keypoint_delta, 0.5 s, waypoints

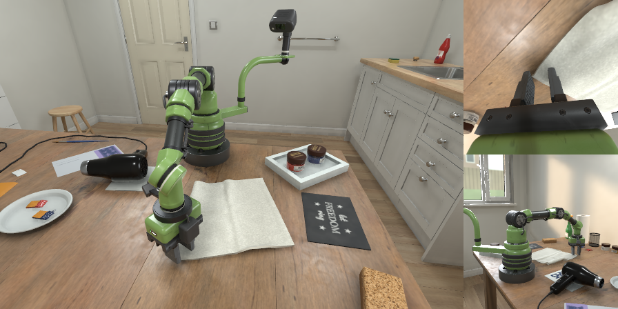R -106 399 324, 0 100 0, 59 0 81, 27. Camera 424, 0 48 88, 100 0 0

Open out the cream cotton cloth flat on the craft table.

R512461511496500498506500502
